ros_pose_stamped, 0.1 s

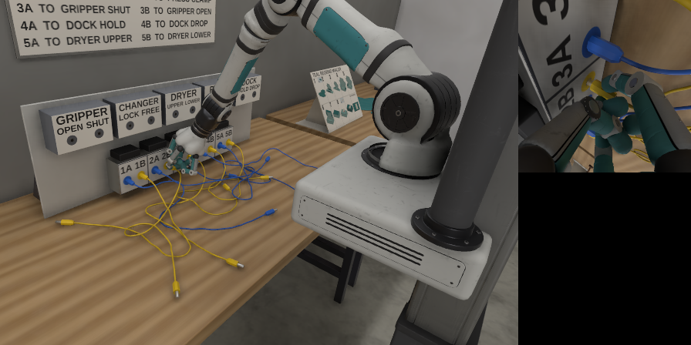R 733 -26 68, 47 27 -84, -71 68 -18, 29, tips 0 29 98, 10 -6 146, 16 22 108, -9 8 145, 14 5 119. Base. Camera -81 675 593, 51 -74 -45, -80 -60 9
pose: {position: {x: 0.7327, y: -0.0257, z: 0.0679}, orientation: {x: -0.401, y: 0.872, z: 0.028, w: 0.281}}
gripper: {position: 0.0290}
thumb: {thumb_x: 0.0000, thumb_y: 0.0287, thumb_z: 0.0984}
index: {index_x: 0.0104, index_y: -0.0059, index_z: 0.1455}
middle: {middle_x: 0.0157, middle_y: 0.0221, middle_z: 0.1081}
ring: {ring_x: -0.0087, ring_y: 0.0080, ring_z: 0.1454}
little: {little_x: 0.0142, little_y: 0.0047, little_z: 0.1187}
base: {forward: 0.0000, left: 0.0000, turn_left: 0.000}

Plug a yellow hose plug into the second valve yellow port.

pose: {position: {x: 0.7406, y: -0.0256, z: 0.0691}, orientation: {x: -0.394, y: 0.873, z: 0.024, w: 0.285}}
gripper: {position: 0.0264}
thumb: {thumb_x: 0.0000, thumb_y: 0.0279, thumb_z: 0.1004}
index: {index_x: -0.0081, index_y: 0.0022, index_z: 0.1320}
middle: {middle_x: 0.0156, middle_y: 0.0222, middle_z: 0.1082}
ring: {ring_x: 0.0051, ring_y: -0.0069, ring_z: 0.1323}
little: {little_x: 0.0156, little_y: 0.0054, little_z: 0.1164}
base: {forward: -0.0001, left: 0.0000, turn_left: 0.000}
